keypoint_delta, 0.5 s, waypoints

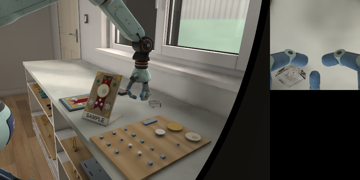R 35 320 853, 0 100 0, -60 0 80, 25, tips 0 -21 132, 18 10 133, -18 10 132. Base. Camera 373, 1 31 95, 100 -4 0

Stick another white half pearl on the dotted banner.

R519502344504499496498499503t500500500i500500499m500500500 B500500500
